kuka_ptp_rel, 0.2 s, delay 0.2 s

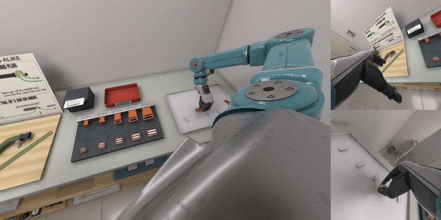R joints 64 92 -86 100 109 -91 -145, 226 -489 41, 0 0 -100, -86 51 0, 5, tips 15 32 124, 16 60 125, 7 45 62. L joints 52 36 -24 129 41 -115 44, 462 226 227, 0 0 -100, -100 0 0, 96, tips 15 12 123, 21 -106 124, 4 -106 125. Torso joints 329. Base. Head -49 52. Camera 111 -57 528, 41 -47 -78, -75 -66 0

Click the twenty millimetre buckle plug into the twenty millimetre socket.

R: PTP_REL {A1 -0.44, A2 0.77, A3 -0.09, A4 -0.18, A5 3.08, A6 2.57, A7 4.14}
R: GRIP(0.0)
